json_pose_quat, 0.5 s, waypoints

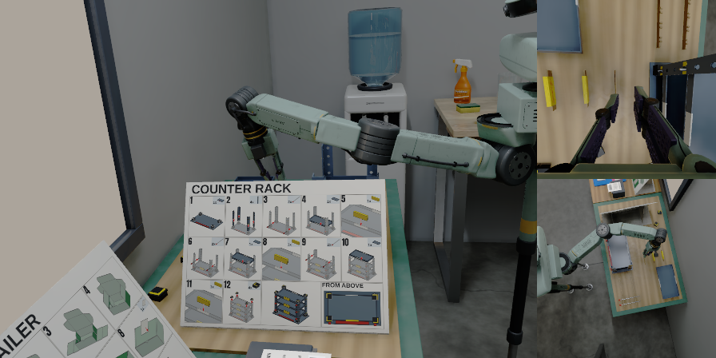R 811 -20 156, -25 -21 -95, -97 3 25, 24. Base. Camera 552 1264 627, 20 -92 -33, -98 -19 -7
{"arm": {"position": [0.811, -0.020, 0.156], "rotation": [0.163, 0.697, -0.698, -0.014], "gripper": 0.024}, "base": [0.000, 0.000, 0.000]}

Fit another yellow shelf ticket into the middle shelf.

{"arm": {"position": [0.887, -0.030, 0.084], "rotation": [0.001, 0.707, -0.707, 0.004]}}
